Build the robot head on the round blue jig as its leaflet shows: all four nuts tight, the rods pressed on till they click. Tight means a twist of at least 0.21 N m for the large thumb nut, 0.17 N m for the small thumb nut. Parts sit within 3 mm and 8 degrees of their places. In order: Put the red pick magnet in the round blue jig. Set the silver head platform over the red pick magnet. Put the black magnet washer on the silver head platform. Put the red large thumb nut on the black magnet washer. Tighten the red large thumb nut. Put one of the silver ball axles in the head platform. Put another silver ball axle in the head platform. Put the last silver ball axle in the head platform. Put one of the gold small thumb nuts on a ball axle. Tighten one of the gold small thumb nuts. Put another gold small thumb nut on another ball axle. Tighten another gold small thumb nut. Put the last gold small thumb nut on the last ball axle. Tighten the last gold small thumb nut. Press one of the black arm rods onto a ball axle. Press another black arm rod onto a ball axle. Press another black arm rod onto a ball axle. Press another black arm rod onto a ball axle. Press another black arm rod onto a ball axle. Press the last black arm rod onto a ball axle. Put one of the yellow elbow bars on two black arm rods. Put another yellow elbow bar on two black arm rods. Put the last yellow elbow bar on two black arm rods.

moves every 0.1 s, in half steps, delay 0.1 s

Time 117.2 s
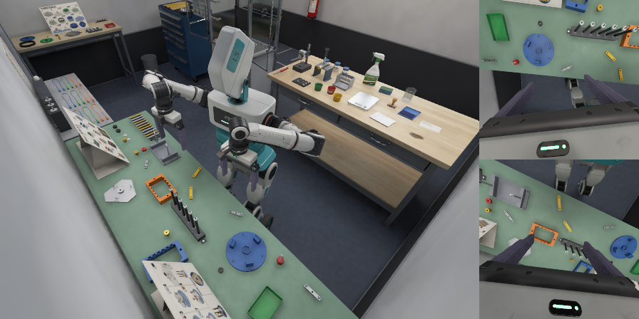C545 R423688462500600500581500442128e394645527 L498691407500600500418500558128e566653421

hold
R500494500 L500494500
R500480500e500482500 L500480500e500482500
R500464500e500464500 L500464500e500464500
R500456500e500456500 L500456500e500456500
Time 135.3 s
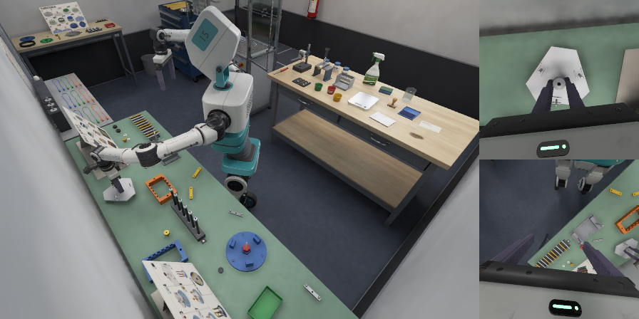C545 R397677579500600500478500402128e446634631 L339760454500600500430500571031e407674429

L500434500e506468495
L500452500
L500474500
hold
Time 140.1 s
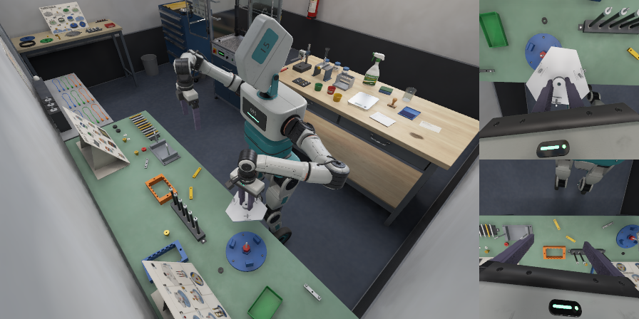C545 R438677480500600500556500417128e433634550 L505716390500600500420500560031e580660387

B553503550
B544502542
B533501532
B521500520
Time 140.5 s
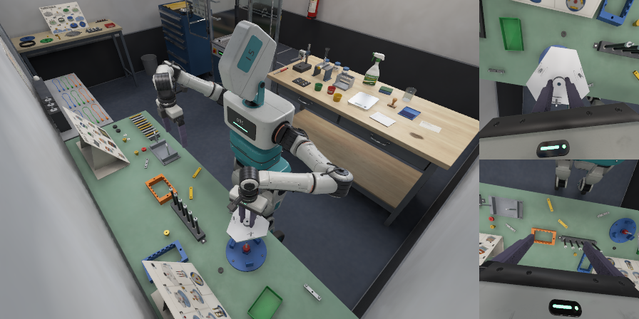C545 R428677453500600500567500425128e414634523 L507717373500600501413500549031e581660380

B509500508
R501498506 L499496504
hold
hold
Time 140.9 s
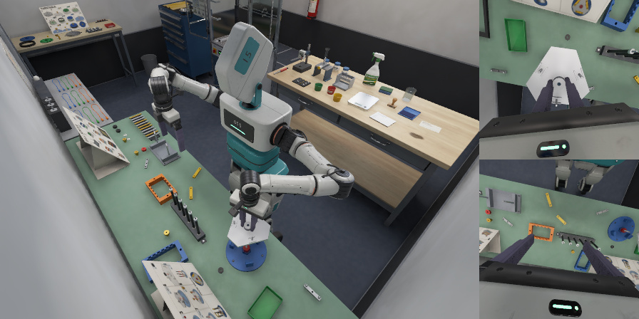C545 R428677451500600500568500426128e412634521 L507716372500600500412500548031e581660380

hold
hold
hold
hold
L500522500500502500500
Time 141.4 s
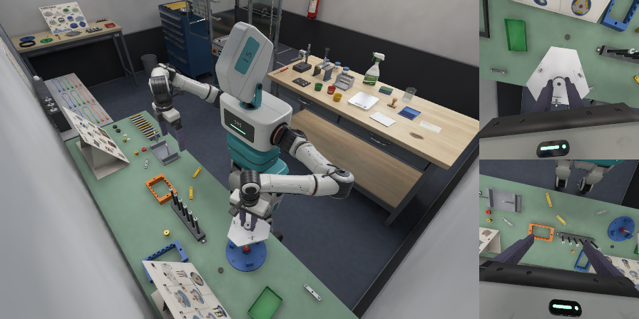C545 R428677451500600500568500426128e412634521 L507716372500600500412500548031e581660380

L497552500500504500500
L499576502500506500500
L498586499500506500500
L497582500500506500500
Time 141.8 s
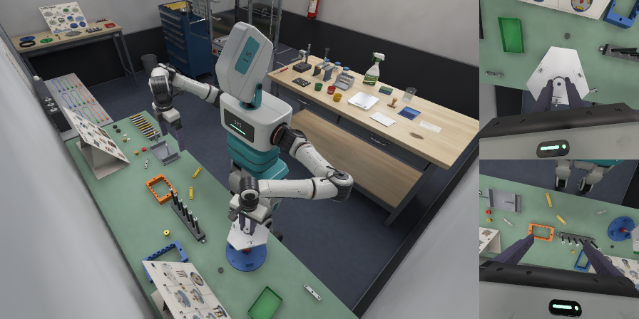C545 R427677451500600500568500426128e412634521 L507729372500600500414500551031e581665379

L499570502500506500500
L499550502e497510498
L500534500499502502500e496502499
L500514500499502502500
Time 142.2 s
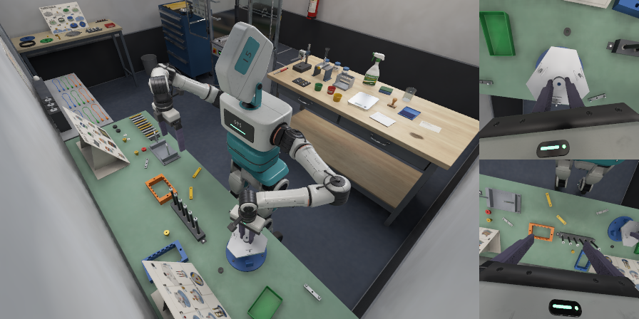C545 R427677451500600500568500426128e412634521 L506744372500600500416500554031e580667378

L500502500
hold
hold
hold
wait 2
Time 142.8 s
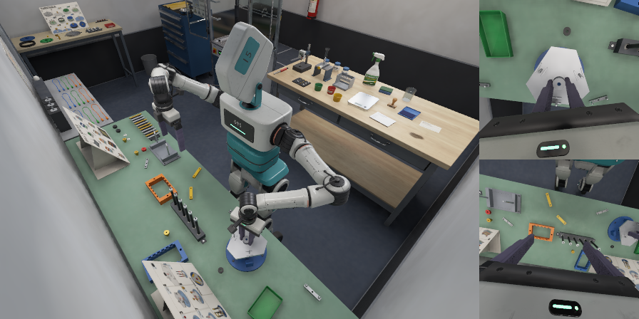C545 R427677451500600500568500426128e412634521 L506745372500600500416500555031e580667378

L500504503
L500510503
L502512501
L500508500
L500508500
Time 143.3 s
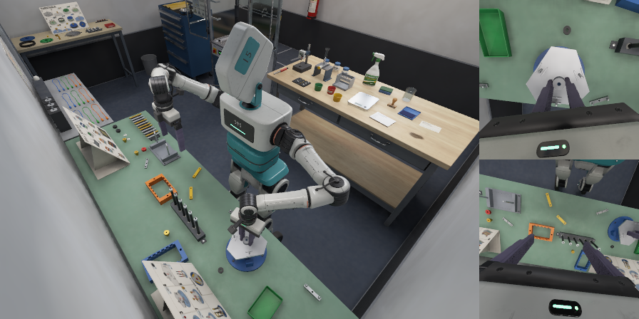C545 R427677451500600500568500426128e412634521 L506748372500600500416500555031e580668378

L500508500
hold
hold
hold
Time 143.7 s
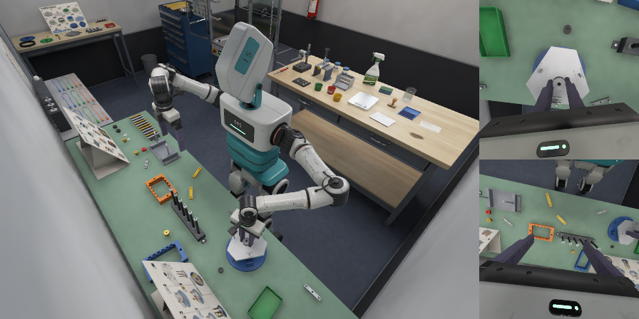C545 R427677451500600500568500426128e412634521 L506750372500600500416500555031e580669378

L502508501
L502520501
L502526501
L497524500
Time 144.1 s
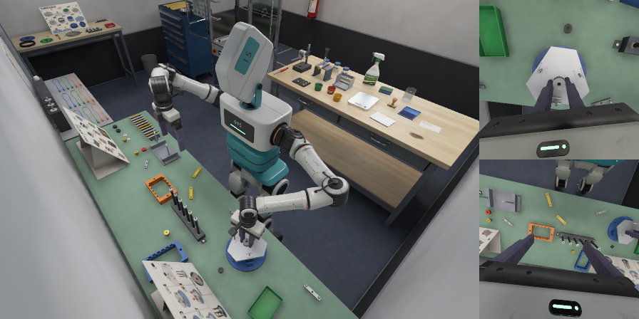C545 R427677451500600500568500426128e412634521 L506753372500600500416500555031e580670378

L499516502
L500508500
L500506500
L500508500
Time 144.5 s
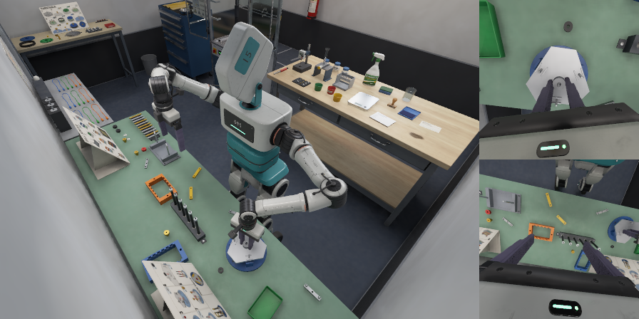C545 R427677451500600500568500426128e412634521 L506757372500600500416500555031e579671377

L500508500
L500506500
hold
hold
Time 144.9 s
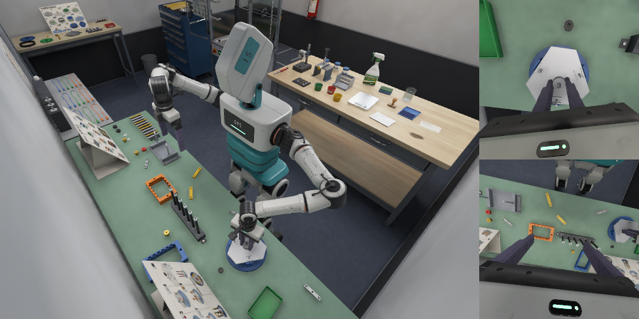C545 R427677451500600500568500426128e412634521 L506759372500600500416500555031e578671377

hold
L500500500500500500519
hold
hold
hold
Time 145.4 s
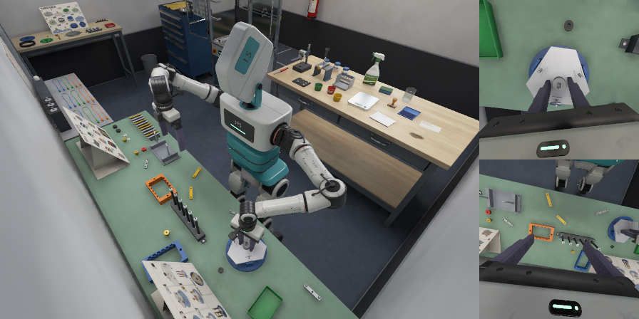C545 R427677451500600500568500426128e412634521 L506758372500600500416500555050e578671377

hold
L500472500
L498444499500500500488
L484426488500496500500
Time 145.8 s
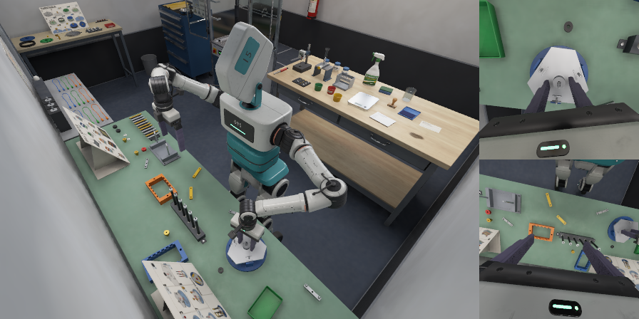C545 R427677451500600500568500426128e412634521 L506752372500600499416500554050e580670378

L464424471501490498500e467470494
L435450450501482498500e431470487
L414486435500476500500e405478485
L412520431500474500500
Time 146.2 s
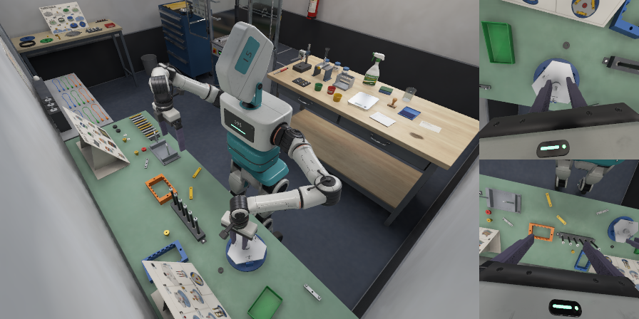C545 R427677451500600500568500426128e412634521 L493742362500600500410500544038e566664375

L418540436500476500500
L440556454499480502500
L461562472499486502500
L483554485497490500500
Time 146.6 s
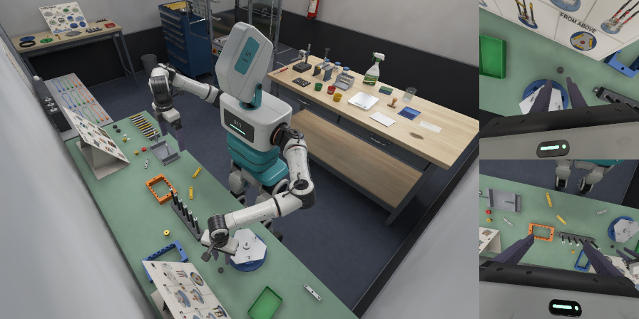C545 R427677451500600500568500426128e412634521 L480752351501600501405500530038e549669374

L495540494497494500500
L500522497
hold
L500502500
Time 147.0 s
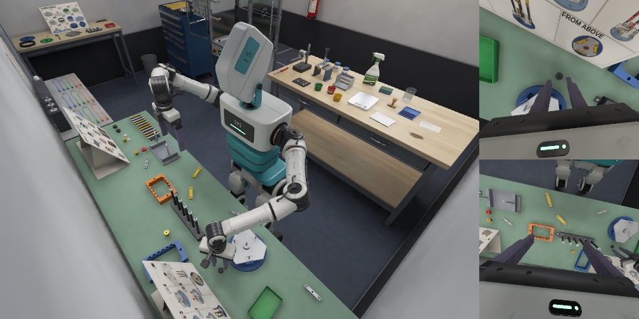C545 R427677451500600500568500426128e412634521 L479758351501600500404500527038e547671374

hold
hold
L500516497
L500532497
L498542499
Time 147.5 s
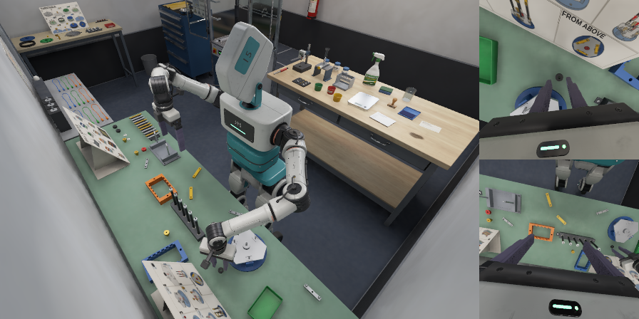C545 R427677451500600500568500426128e412634521 L479761350500600500404500527038e546673374

L498544499
L498536499
L500526500
L500512500499498502500
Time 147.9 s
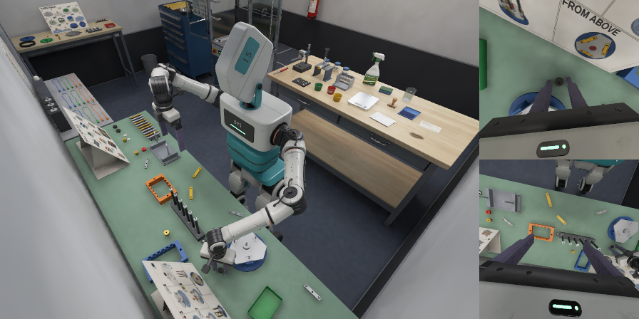C545 R427677451500600500568500426128e412634521 L479769350500600500404500527038e545677374

hold
L501500498
hold
L500500500500500500462
hold
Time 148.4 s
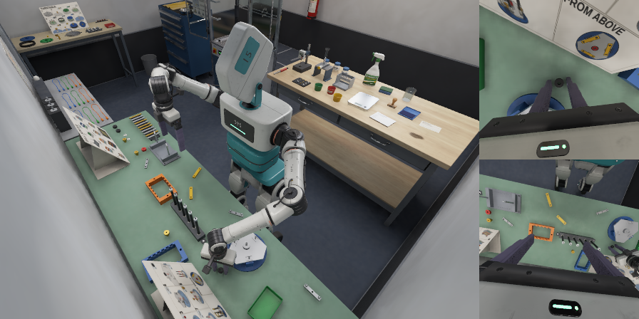C545 R427677451500600500568500426128e412634521 L479770350500600500404500526038e545677374

hold
hold
hold
hold
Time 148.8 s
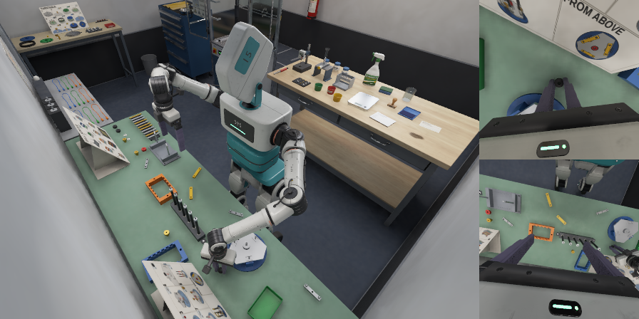C545 R427677451500600500568500426128e412634521 L479770350500600500404500526023e545677374

L500490500
L500472500
L500452500
L500436500e507466500
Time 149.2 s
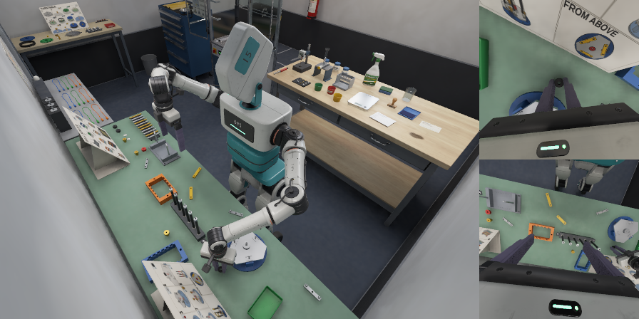C545 R427677451500600500568500426128e412634521 L479764350500600500404500526023e547674374

L500436500
L500448500
L502468501
L500484500
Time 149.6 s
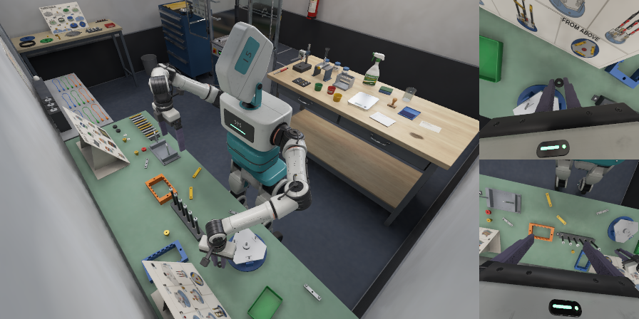C545 R427677451500600500568500426128e412634521 L479753350500600500404500526023e548669374

hold
hold
hold
L508480506500502500500
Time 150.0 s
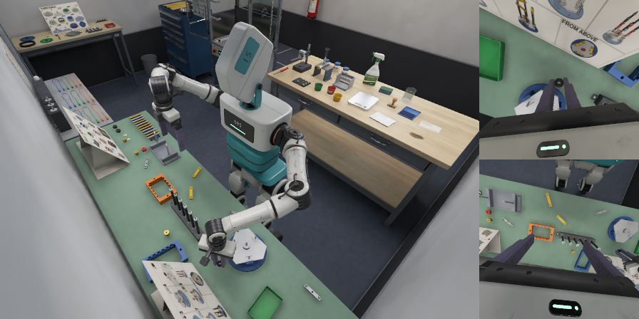C545 R427677451500600500568500426128e412634521 L479752350500600500404500526023e548669374

L520458517500506500500
L544454535500510500500
L568466552501512498500
L581480562501514498500
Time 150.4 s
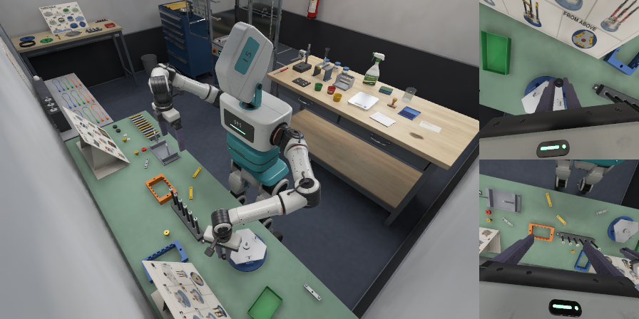C545 R427677451500600500568500426128e412634521 L488744357500600499406500533023e560665375

L583494565503514500500e591500511
L574506558503512500500
L558514547501510498500
L538522530502506497500
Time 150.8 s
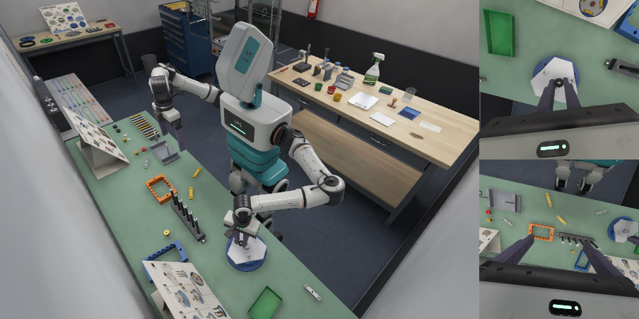C545 R428677451500600500568500426128e412634521 L503744370499600499409500541023e578667377

L523522516502504497500
L510514507
hold
hold
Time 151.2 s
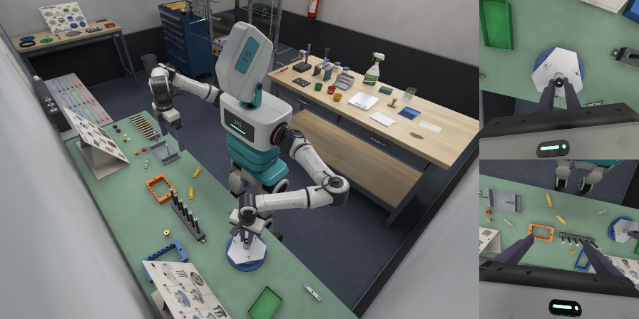C545 R427677451500600500568500426128e412634521 L506747372501600500410500543023e580668378

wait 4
L500508500
L502516501499500502500
L502518501
L500512500
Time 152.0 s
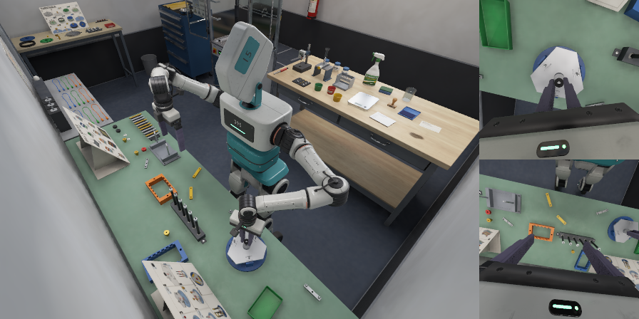C545 R427677451500600500568500426128e412634521 L506750372500600500410500543023e580669378

L498510499
L500510500
hold
L500502500
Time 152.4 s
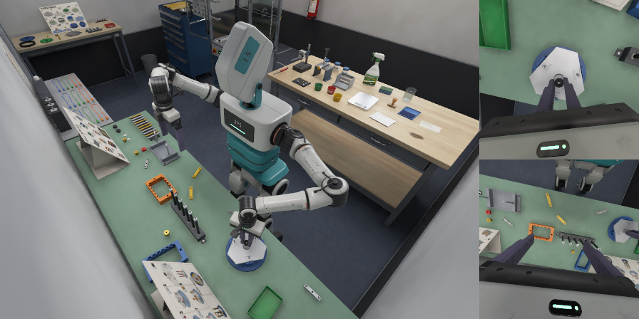C545 R428677451500600500568500426128e412634521 L506752372500600500410500543023e580669378

hold
hold
L500506500
L500514500
L500516500
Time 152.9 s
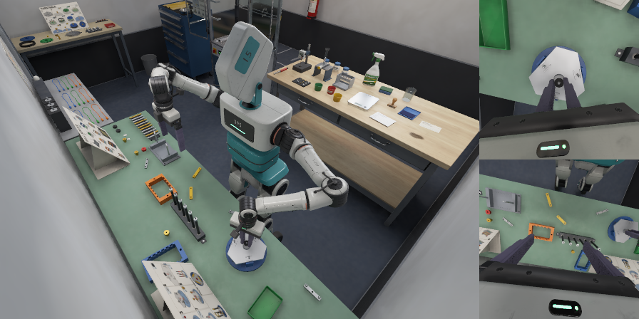C545 R427677451500600500568500426128e412634521 L506754372500600500410500543023e579670378

L500514500
L500510500
hold
hold
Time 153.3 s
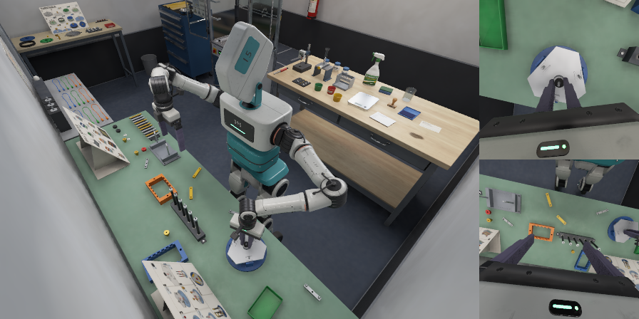C545 R427677451500600500568500426128e412634521 L506755372500600500410500543023e579670377

L500500500500500500516
hold
hold
hold
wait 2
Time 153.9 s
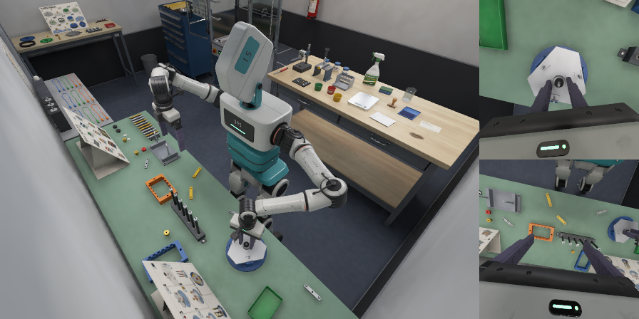C545 R427677451500600500568500426128e412634521 L506755372500600500410500543039e579670377

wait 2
R484516518500502500460e496496526 L500472500
R466532537500506500460e487502552 L500438503
R449546557500510500460e473522567 L501410518500506500500e514474508
R438558569500512500460e466538577 L505394534501510498500e513468509
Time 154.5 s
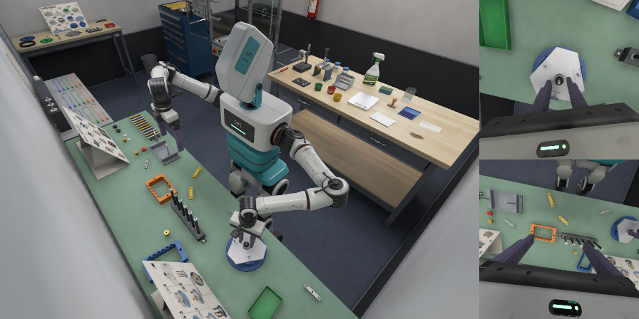C545 R423681456500600500566500424109e409635530 L506746373500600500410500543039e581667378

R430566576500514500460e468546585 L507388545501512498500e511470508
R426568578500516500463e475548586 L508388550501514498500e505470506
R428568579500516500500e482550583 L510396551501514498500e500468507
R428568579500518500500e488552581 L509408546501512498500
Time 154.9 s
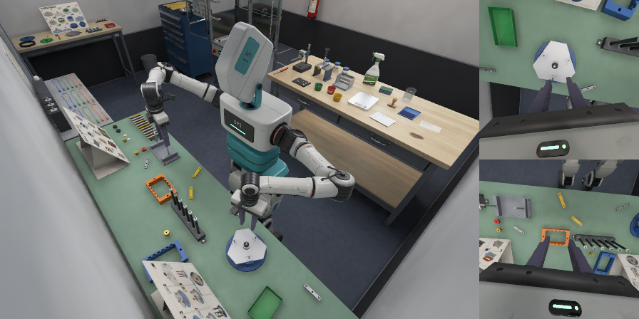C545 R407696473500600499557499418043e403646549 L508722382499600500415499552039e583661380

R428568579502518501500e496548576 L506428536501508498500
R428568579502520501500 L504448528501506498500
R426566578500520500500 L504472515
R426568578500520500500
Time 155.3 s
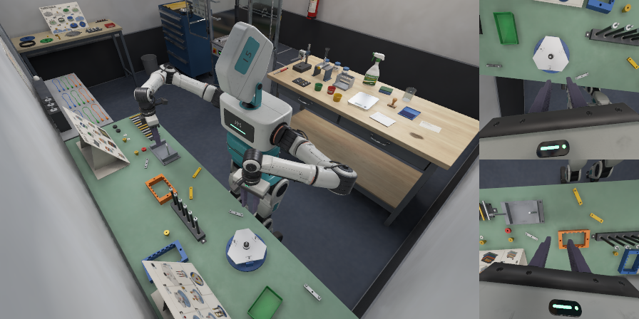C545 R391711490500600499544499410043e403658566 L509708390499600500418500557039e582656381

R428568576502520501500
R429568577502520501500
R428566579502520501500
R428568579502518501500
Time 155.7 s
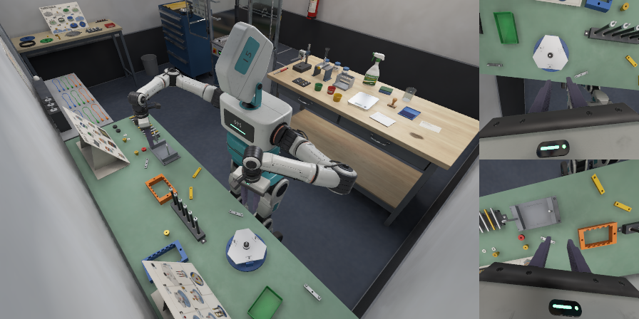C545 R373728509500600500528500404043e406667577 L509707390500600500418500557039e582656381

R426568578502518501500
R426568578500518500500
R430568576499516502500
R436570572500514503500
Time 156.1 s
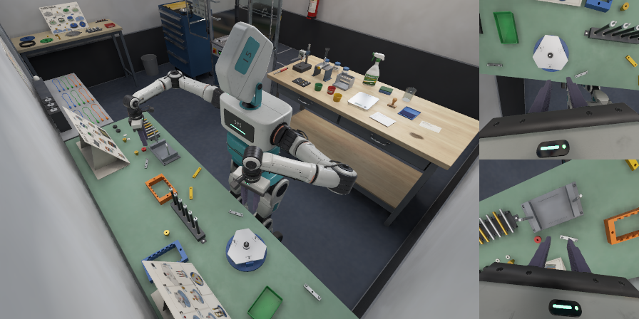C545 R359741524501600500517499401043e409672581 L509707390500600500418500557039e582656381

R445564559500512503500
R455556544500508503500
R471544526500506503500e495498489
R485534514e493496490
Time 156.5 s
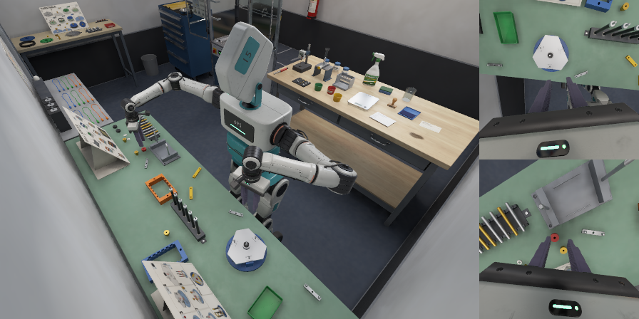C545 R348755537501600500509500400043e408674580 L509707390500600500418500557039e582656381

R492516504e497504498 L500500500
R499506502e500504500
hold
hold
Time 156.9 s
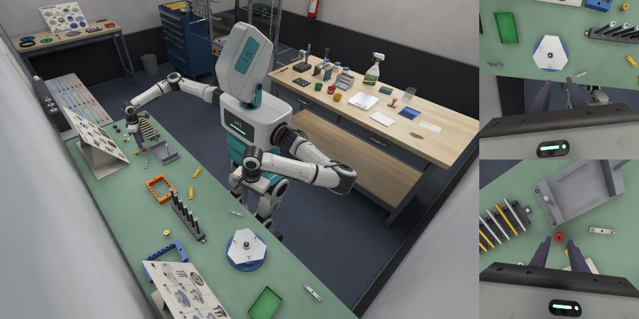C545 R347758538500600500508500400043e407674580 L509707390500600500418500557039e582656381

hold
hold
R500516500
R501532498
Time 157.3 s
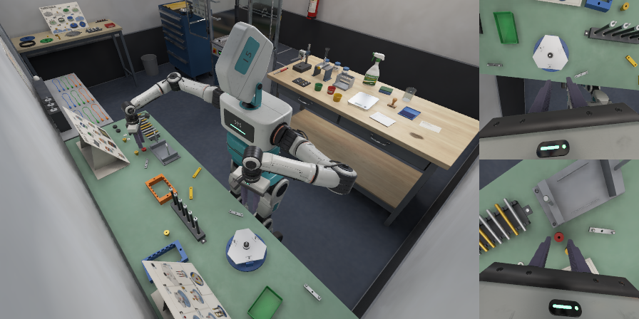C545 R347759538500600500508500400043e407674580 L509707390500600500418500557039e582656381

R501542498
R500544500500502500500
R500536500
R500524500
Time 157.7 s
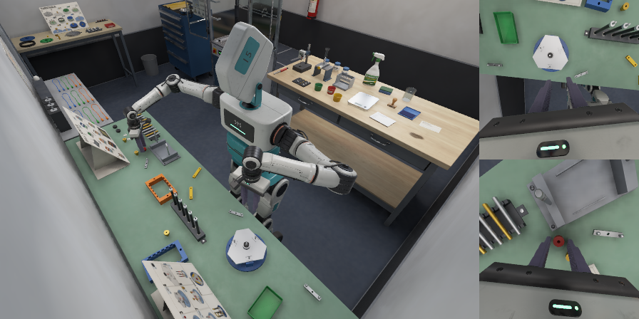C545 R347768538500600500507500400043e406676577 L509707390500600500418500557039e582656381

hold
R500502500
R500500500500500500460
R500500500500500500460
R500500500500500500460
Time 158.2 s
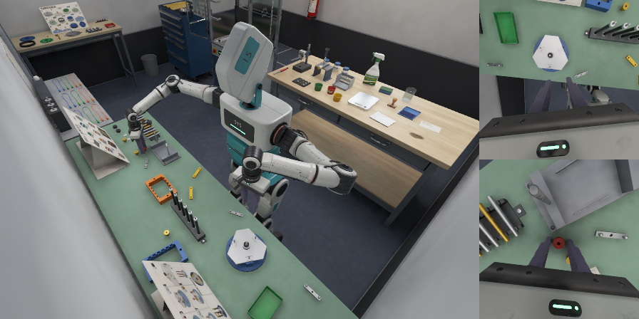C545 R347770538500600500507500400037e406677577 L509707390500600500418500557039e582656381

R500500500500500500463
hold
hold
R500496500
R500480500
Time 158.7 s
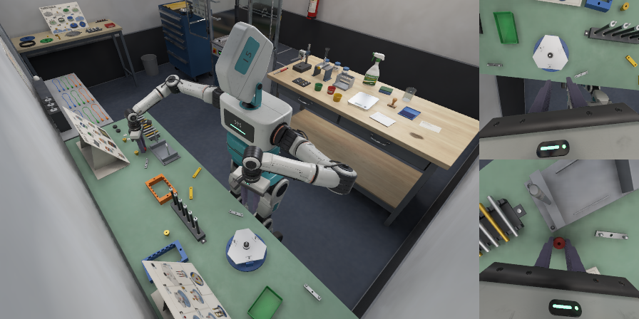C545 R347769538500600500507500400029e406676577 L509707390500600500418500557039e582656381

R500460500
R500442500
R500434500
R500442500
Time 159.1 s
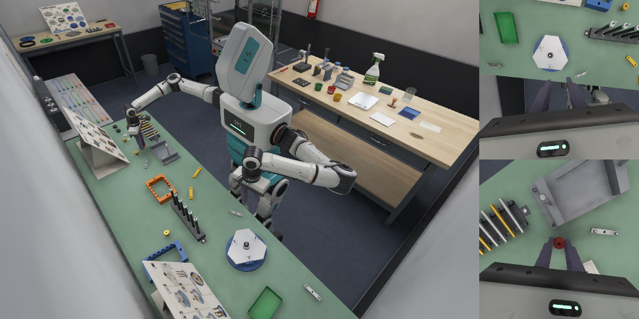C545 R347758537499600500507500400029e408675580 L509707390500600500418500557039e582656381

R500458500
R500478500
hold
R500500500
